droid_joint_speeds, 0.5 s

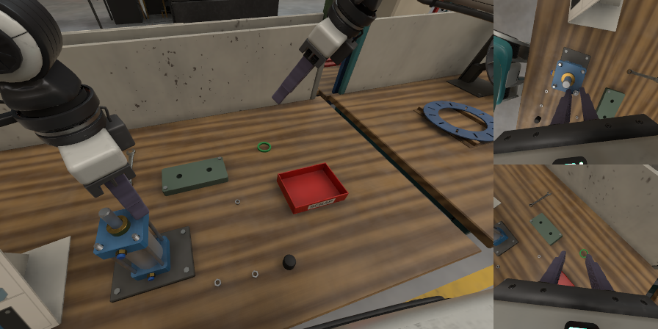R joints 114 51 -99 94 -73 68 -3, 566 -194 261, 35 35 -87, 71 -71 0, 50. L joints 95 39 -77 118 101 -102 -158, 367 135 190, 0 0 -100, 86 52 0, 21. Torso joints 371. Base. Camera 147 -16 498, 66 -14 -74, -20 -98 0

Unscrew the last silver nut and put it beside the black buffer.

[0.00, 0.00, 0.00, 0.00, 0.00, 0.00, 0.00, 0.61, -0.01, 0.00, 0.00, 0.00, 0.00, 0.00, -0.02, 1.00, 0.000, 0.000, 0.000, 0.000]
